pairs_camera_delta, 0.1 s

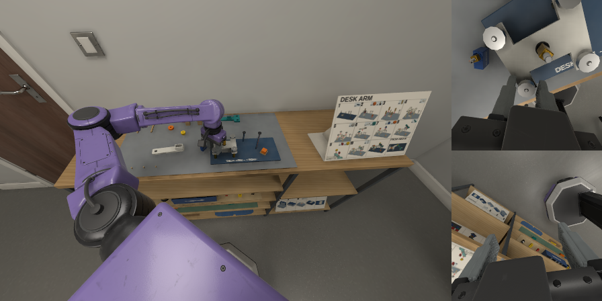R 468 177 258, 0 62 78, -64 60 -48, 94. L -49 -6 683, 0 62 79, 83 44 -35, 33. Base. Head 34 52. Camera 614, 0 -62 -78

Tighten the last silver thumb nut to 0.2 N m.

R: position x=+0 y=+0 z=+0 | L: position x=+0 y=+0 z=-1 rotation rx=+0.0 ry=-21.2 rz=-27.2 | base forward=+0 left=+0 turn_left=+0.0
